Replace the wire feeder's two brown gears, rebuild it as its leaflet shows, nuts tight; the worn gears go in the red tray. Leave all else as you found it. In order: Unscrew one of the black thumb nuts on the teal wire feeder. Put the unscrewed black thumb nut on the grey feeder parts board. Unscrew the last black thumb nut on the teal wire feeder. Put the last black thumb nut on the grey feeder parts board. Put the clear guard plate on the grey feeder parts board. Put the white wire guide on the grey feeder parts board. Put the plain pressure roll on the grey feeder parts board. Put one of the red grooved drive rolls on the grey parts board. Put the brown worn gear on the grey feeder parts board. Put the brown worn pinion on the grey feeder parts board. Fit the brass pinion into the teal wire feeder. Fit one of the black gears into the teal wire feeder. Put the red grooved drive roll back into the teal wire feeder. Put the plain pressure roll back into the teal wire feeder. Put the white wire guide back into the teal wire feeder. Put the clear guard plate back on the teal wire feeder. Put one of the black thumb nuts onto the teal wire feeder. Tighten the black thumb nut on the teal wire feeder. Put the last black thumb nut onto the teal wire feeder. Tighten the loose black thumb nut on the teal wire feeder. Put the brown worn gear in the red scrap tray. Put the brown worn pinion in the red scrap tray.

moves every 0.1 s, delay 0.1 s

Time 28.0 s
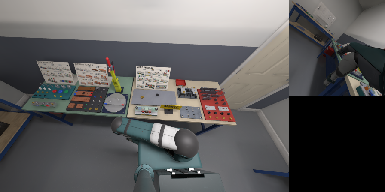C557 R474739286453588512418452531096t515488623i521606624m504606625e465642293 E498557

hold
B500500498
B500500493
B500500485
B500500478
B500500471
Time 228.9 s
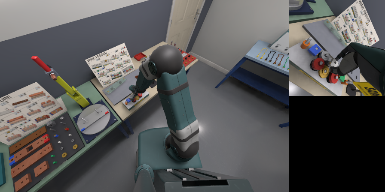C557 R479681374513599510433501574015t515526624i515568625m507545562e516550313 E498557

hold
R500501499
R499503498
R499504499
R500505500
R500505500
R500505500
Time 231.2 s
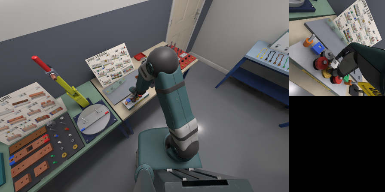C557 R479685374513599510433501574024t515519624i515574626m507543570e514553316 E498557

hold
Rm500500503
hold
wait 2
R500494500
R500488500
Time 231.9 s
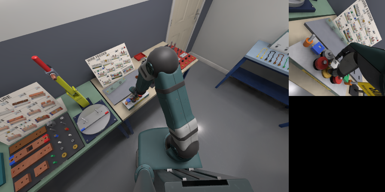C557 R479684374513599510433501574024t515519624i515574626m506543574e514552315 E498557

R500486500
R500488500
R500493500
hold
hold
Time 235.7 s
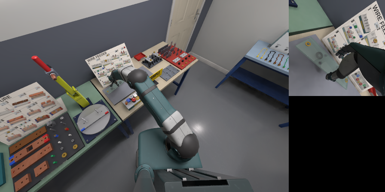C557 R427688410510599512423499564074t515503625i521592626m504592625e493587330 E498557

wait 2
Rt500504500i500498500m500498500
Rt500502500
Rt500504500i500497500
Rt500499500i500501500
Rt500499500i500499500
hold
Ri500499500
hold
R501500501
R501503501500499499500
R501506502
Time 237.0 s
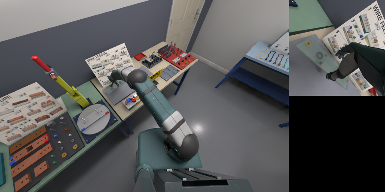C557 R427688410510599513423499564070t515504625i521589626m504590625e493587330 E498557

R501510501
R501513500
R501511500
R500508500
hold
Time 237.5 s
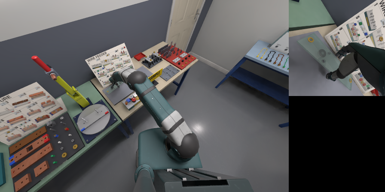C557 R428694411510599513423500564070t515504625i521589626m504590625e492591331 E498557

R500501500
Rt500504500i500496500m500495500
hold
Rt500504500i500496500m500495500
Rt500504500i500496500m500495500
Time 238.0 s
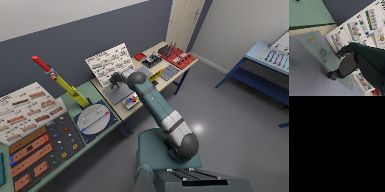C557 R427694411510599513423500564063t515507625i521586626m504586625e492592331 E498557

Rt500504500i500495500m500495500
Rt500504500m500495500
Rt500499500i500495500m500495500
Rt499500500i500499500m500499500
Rt500508499i500496499m500498499
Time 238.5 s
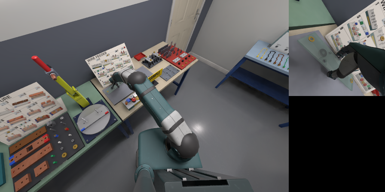C557 R427694411510599513423500564056t515509625i521580626m504580626e492592331 E498557

Rt501516499i500493499m500497499
Rt501520498i500490499m500495499
Ri500489499m500494499
Rt501519497i500487498m500492498
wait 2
R500498500m500492499
R500495500
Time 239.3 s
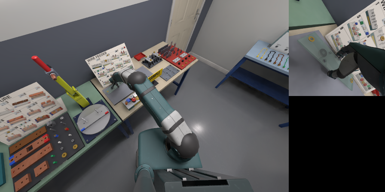C557 R427694411510599513423500564053t515512624i521579625m504580625e492591331 E498557

R501490500
R501487500
R501482500
R500478500
R501474500499500499500
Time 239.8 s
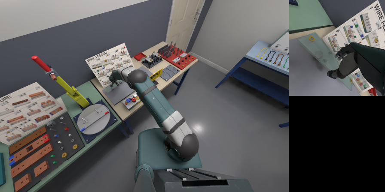C557 R428687411510599513423500564053t515511624i521579625m504579625e493588330 E498557

R502472499
R505474497
R508477495500501500500
R510481494
R513485492
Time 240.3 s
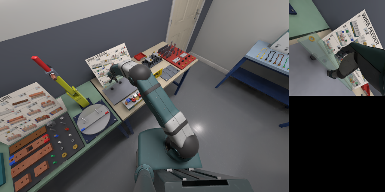C557 R431673409511599512423500564053t516511624i521579625m504579625e496576326 E498557

R516488490500501500500
R518490487
R521494485500501500500
R523497484
R524499484499502499500
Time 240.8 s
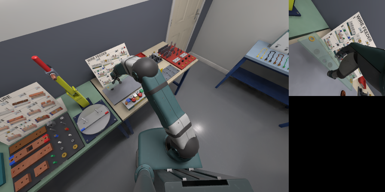C557 R440669402511599513424500565053t516511624i521579625m504579625e501567322 E498557

R524499484
R524499483500502500500
R525500483500502500500
R525500483
R524499484499502499500
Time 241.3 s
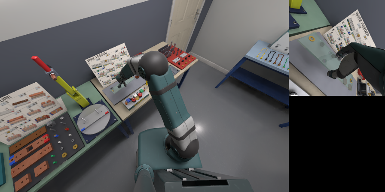C557 R453669393511599512427500568052t516511624i521579625m504579625e507557317 E498557

R524499484
R524500484500502500500
R524500483500502500500
R525500483500502500500
R525500484499502500500
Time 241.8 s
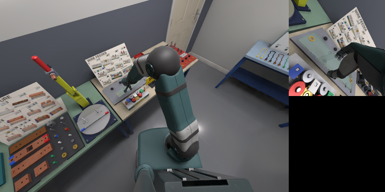C557 R466669383512599512429500570052t516511624i521579625m504579625e513550312 E498557

R524500484499503499500
R522501485
R519502487500502500500
R516503490500502500500
R512503493
